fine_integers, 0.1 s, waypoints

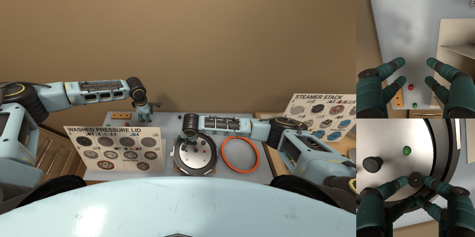R 350 -56 91, 7 -2 -100, 36 93 0, 23, tips 19 -19 131, 19 20 131, -19 7 127, -19 -7 127. L 459 171 156, 0 0 -100, -100 3 0, 34, tips 18 25 131, 19 -25 131, -19 -25 131, -19 25 131. Base. Head 0 60. Camera 120 0 730, 49 0 -87, 0 -100 0
34988,-5633,9069,5624,30114,-150,2305,1857,-1916,13069,1857,2009,13090,-1857,702,12694,-1857,-721,12697,45912,17070,15638,-21866,22524,22,3412,1832,2528,13094,1857,-2504,13123,-1857,-2454,13079,-1857,2473,13090,0,0,0,-6,10523

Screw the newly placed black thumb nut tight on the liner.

35072,-5377,9122,3789,30343,-73,2715,1883,-2211,13054,1857,2299,13072,-1857,995,12677,-1857,-1013,12680,45982,17084,15611,-21862,22521,37,3461,1831,2600,13097,1857,-2494,13129,-1857,-2418,13119,-1857,2451,13101,29,-56,0,20,10453
